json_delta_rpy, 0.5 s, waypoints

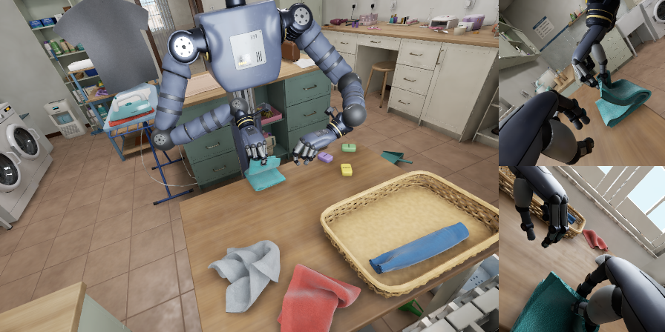R 359 -86 85, 25 0 -97, 97 0 25, 3, tips 14 33 125, 19 51 125, 9 51 125, -10 43 56, -22 42 51. L 429 33 83, -3 -42 -91, 7 90 -42, 20, tips 15 -30 124, 24 -65 125, 6 -64 125, -10 -40 66, -22 -39 59. Base. Camera 1017 -300 584, -78 19 -59, 34 93 -15

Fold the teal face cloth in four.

{"right": {"position": {"x": 18.7, "y": 0.1, "z": -14.6}, "rotation": {"roll": 0.1, "pitch": 16.1, "yaw": 0.0}, "grip": 0.00, "thumb": {"thumb_x": 4.2, "thumb_y": 31.0, "thumb_z": -13.0}, "index": {"index_x": 0.4, "index_y": -14.8, "index_z": -6.5}, "middle": {"middle_x": -4.1, "middle_y": -12.6, "middle_z": -7.5}, "ring": {"ring_x": -0.3, "ring_y": -0.2, "ring_z": 0.1}, "little": {"little_x": 0.4, "little_y": 0.0, "little_z": -0.1}}, "left": {"position": {"x": -0.1, "y": 0.1, "z": 0.0}, "thumb": {"thumb_x": 0.0, "thumb_y": 0.1, "thumb_z": 0.0}, "index": {"index_x": 0.0, "index_y": 0.1, "index_z": 0.0}, "middle": {"middle_x": 0.0, "middle_y": -0.2, "middle_z": -0.1}, "ring": {"ring_x": 0.4, "ring_y": 0.0, "ring_z": 0.0}, "little": {"little_x": 0.5, "little_y": -0.2, "little_z": -0.3}}}
